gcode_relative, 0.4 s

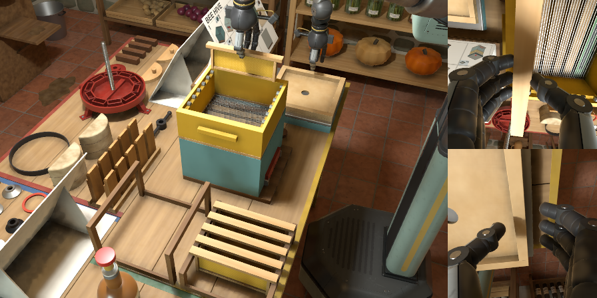R 372 -366 115, -2 -6 -100, -9 -99 6, 41, tips 0 -30 145, 23 29 146, 0 29 147, -23 29 147. L 559 71 393, -1 -6 -100, 8 99 -6, 16, tips 0 17 144, 23 -17 146, 0 -17 146, -23 -17 146. Base. Camera 285 1189 1084, 21 -69 -69, -96 -28 -1

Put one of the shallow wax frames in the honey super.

T1 G91 G1 X0.0 Y0.0 Z0.0 A0.0 B0.0 C0.0 S41.9
T2 G91 G1 X-3.1 Y0.1 Z-41.6 A0.0 B0.0 C0.0 S1.3
